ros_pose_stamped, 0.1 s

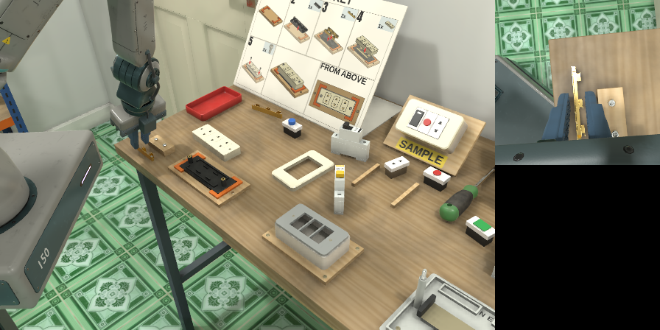R 203 350 34, -25 28 -93, 72 70 1, 16. Camera 551 -530 636, -10 79 -61, 99 6 -9
pose: {position: {x: 0.2031, y: 0.3501, z: 0.0339}, orientation: {x: -0.381, y: -0.905, z: -0.081, w: 0.173}}
gripper: {position: 0.0163}

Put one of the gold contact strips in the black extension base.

pose: {position: {x: 0.2036, y: 0.3489, z: 0.0281}, orientation: {x: -0.380, y: -0.905, z: -0.081, w: 0.173}}
